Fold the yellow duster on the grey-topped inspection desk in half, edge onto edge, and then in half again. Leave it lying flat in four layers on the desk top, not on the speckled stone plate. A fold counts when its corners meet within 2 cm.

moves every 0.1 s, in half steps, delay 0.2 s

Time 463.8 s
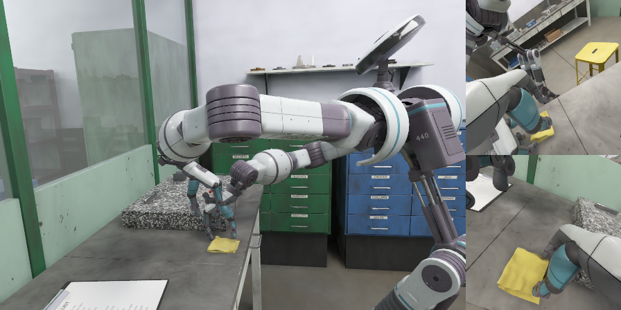C511 R480638539506597476403511521048t517502653i523587655m509554591e589583623 L472603509499600496402500519023t521472653i522412655m509446592e498519428

R502470499502500513500
R503476498501500512500
R502486499500500507500e504494509
hold
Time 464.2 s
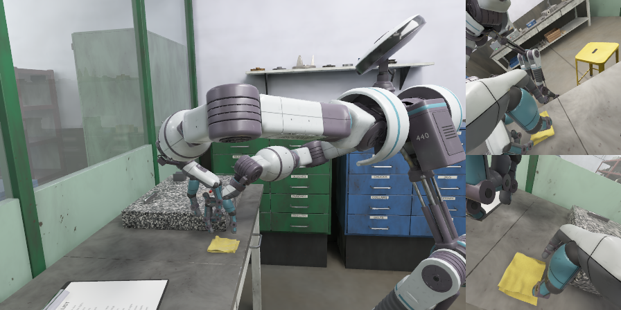C511 R480632539498597478402502522048t517502653i523587655m509554591e590582625 L473603509499600496402500519023t521472653i522412655m509446592e498518428

hold
hold
hold
R501486502
R503470505
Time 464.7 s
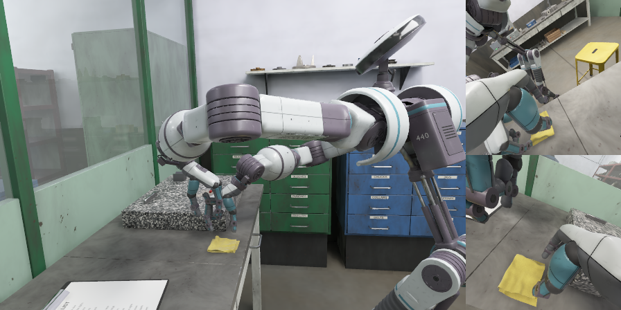C511 R480631538495597478402500522048t517502653i523587655m509554591e591581627 L472603509499600496402500519023t521472653i522412655m509446592e498518428

R508446511
R513430515e499462523
R520418520e502454530
R526416523e507450534
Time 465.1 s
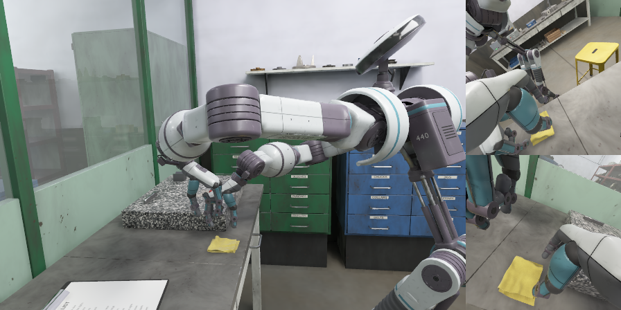C511 R481623540495597478402500522048t517502653i523587655m509554591e591577630 L472603509499600496402500519023t521472653i522412655m509446592e498519428

R530428525e509430540
R529440523502500499500e509426540
R524456517e508448529
R518472512e508478519
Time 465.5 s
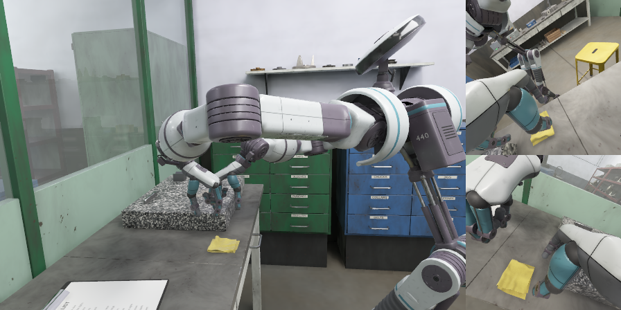C511 R486608545495597478402500522048t517502653i523587655m509554591e593564637 L473603509499600497402500519023t521472653i522412655m509446592e498518428

R507484507
hold
hold
hold
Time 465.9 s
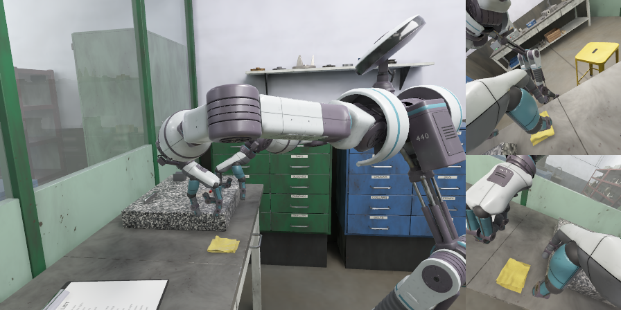C511 R490602547495598478402500522048t517502653i523587655m509554591e594561640 L473603509499600496402500519023t521472653i522412655m509446592e498519428

hold
hold
hold
hold
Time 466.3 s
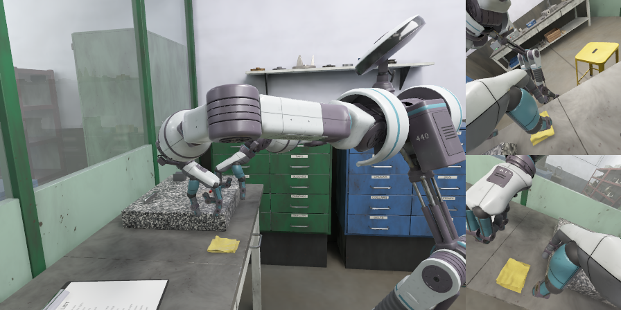C511 R489602547496598478402500522048t517502653i523587655m509554591e594561640 L473603509499600496402500519023t521472653i522412655m509446592e498519428

hold
hold
hold
hold
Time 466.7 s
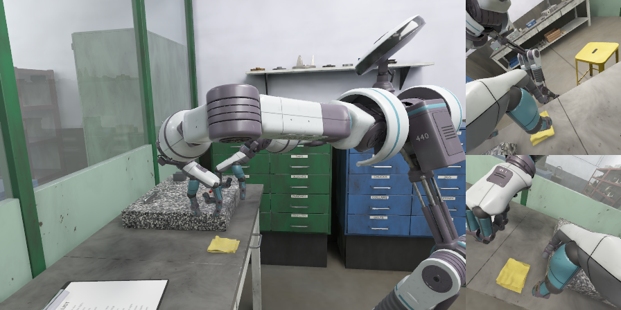C511 R489602547496598478402500522048t517502653i523587655m509554591e594561640 L473603509499600496402500519023t521472653i522412655m509446592e498519428

done
